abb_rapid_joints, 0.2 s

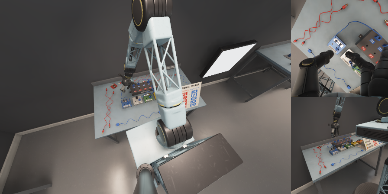R joints 4 38 12 119 21 20 42, 631 122 1086, 6 25 -97, 55 -82 -18, 35, tips 0 -30 176, 30 125 157, 0 29 178, -30 125 157. Torso joints 753. Camera 3 176 1890, 49 -21 -85, -40 -92 0
MoveAbsJ [4.4,38.4,11.7,119.4,21.2,19.6,41.9], vmax, fine, tool0;
g_MoveTo 35.5;
Set_thumb [0.0,-30.3,175.7];
Set_index [30.3,124.6,157.1];
Set_middle [0.0,28.5,178.1];
Set_ring [-30.3,124.7,157.0];
Set_torso [753.0];

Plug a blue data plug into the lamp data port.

MoveAbsJ [11.4,40.3,21.5,125.0,22.3,10.8,33.4], vmax, fine, tool0;
g_MoveTo 35.7;
Set_thumb [0.0,-30.2,175.6];
Set_index [30.3,124.8,157.3];
Set_middle [0.0,28.6,178.2];
Set_ring [-30.3,124.3,156.9];
